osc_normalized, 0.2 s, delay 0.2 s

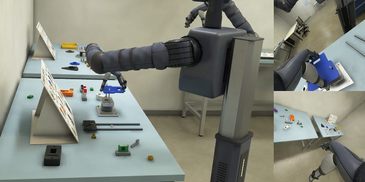R 375 -458 1293, 0 0 -100, 100 0 0, 96, tips 15 -12 123, 21 106 124, 4 106 125, -13 107 122, -28 104 102. L 532 44 976, -1 -2 -100, 66 75 -2, 96, tips 15 12 123, 21 -102 125, 4 -102 126, -12 -102 122, -28 -96 107. Base. Camera -668 1478 1490, 57 -78 -27, -79 -61 8

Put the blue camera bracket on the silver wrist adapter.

[0.000, 0.000, 0.000, 0.000, 0.000, 0.000, -1.00, 0.000, 0.000, 0.000, 0.000, 0.000, 0.000, 0.000, 0.000, 0.000, 0.000, 0.000, 0.000, 0.000, 0.000, 0.000, 0.001, -0.001, -0.120, 0.000, 0.000, 0.000, -0.74, 0.000, 0.000, 0.000, 0.000, 0.000, 0.000, 0.000, 0.000, 0.000, 0.000, 0.000, 0.000, 0.000, 0.000, 0.000, 0.000, 0.000, 0.000]
